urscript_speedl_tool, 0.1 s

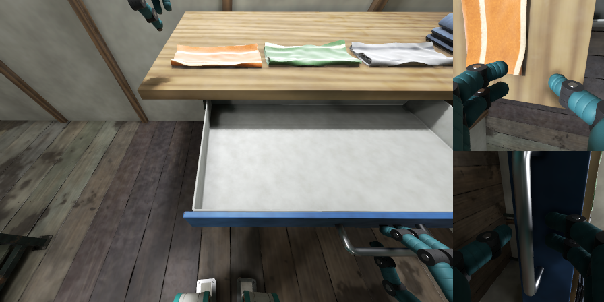R 267 289 24, -1 37 93, 0 -93 37, 32, tips 0 -25 145, 12 24 147, -12 24 147. L -140 82 414, 24 93 27, -1 28 -96, 39, tips 0 29 146, 12 -28 147, -12 -28 147. Base. Head 0 54. Camera 1034, 0 81 59, 100 0 0

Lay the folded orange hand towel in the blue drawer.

speedl(in_tool([0.001, -0.006, -0.068, 0.00, 0.00, 0.00]), a=5) # right
rq_move(190) # right
set_thumb([0.000, 0.000, 0.000]) # right
set_index([0.000, 0.010, 0.000]) # right
set_middle([0.000, 0.000, 0.000]) # right
speedl(in_tool([0.000, 0.000, 0.000, 0.00, 0.00, 0.00]), a=5) # left
rq_move(175) # left
set_thumb([0.000, 0.000, 0.000]) # left
set_index([0.000, 0.000, 0.000]) # left
set_middle([0.000, 0.000, 0.000]) # left
set_base([0.000, 0.000, 0.00])
set_head([0.00, 0.00])
